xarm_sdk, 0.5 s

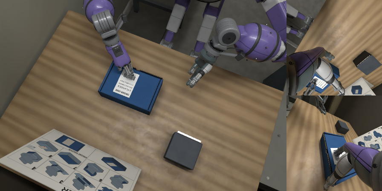R 497 -190 895, -6 -6 -100, 62 78 -9, 96, tips 15 -12 123, 24 105 125, 7 106 125, -10 40 66. L 514 104 989, 89 -29 -36, 36 -3 93, 96, tips 15 12 123, 23 -104 125, 6 -106 126, -10 -40 66. Base. Camera 850 54 1792, -27 -12 -96, -38 92 -1
right.set_servo_cartesian([497.4, -189.5, 894.6, -175.0, -0.3, 141.6])
right.set_gripper_position(850)
right.move_thumb(15.1, -12.1, 123.1)
right.move_index(23.8, 105.1, 124.5)
right.move_middle(7.2, 105.6, 125.4)
right.move_ring(-9.9, 40.3, 66.0)
left.set_servo_cartesian([513.7, 104.3, 988.6, 111.0, 4.6, 73.8])
left.set_gripper_position(850)
left.move_thumb(14.8, 12.2, 123.0)
left.move_index(23.3, -103.6, 125.0)
left.move_middle(6.3, -106.3, 125.7)
left.move_ring(-10.0, -40.4, 65.9)
base.move(0.0, 0.0, 0.0)

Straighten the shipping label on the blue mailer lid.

right.set_servo_cartesian([493.4, -172.6, 888.9, -172.6, -1.0, 141.5])
right.move_thumb(15.2, -12.0, 123.1)
right.move_index(23.8, 105.8, 124.3)
right.move_middle(8.1, 96.1, 127.7)
right.move_ring(-9.9, 40.4, 65.9)
left.set_servo_cartesian([514.2, 103.8, 988.4, 111.0, 4.6, 73.8])
left.move_thumb(14.8, 12.2, 122.6)
left.move_index(23.4, -105.7, 124.8)
left.move_middle(6.3, -106.5, 125.6)
left.move_ring(-10.0, -40.4, 65.4)
base.move(0.1, 0.0, 0.0)
